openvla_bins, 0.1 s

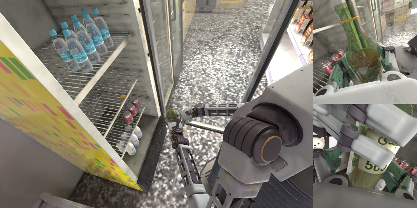R 98 133 1055, -92 40 -7, -34 -69 64, 112. L 99 80 1016, -13 -59 80, 98 -22 0, 68. Camera 1731, -14 -64 -75

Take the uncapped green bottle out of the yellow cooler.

128 128 128 128 128 128 164 128 128 128 128 128 128 133
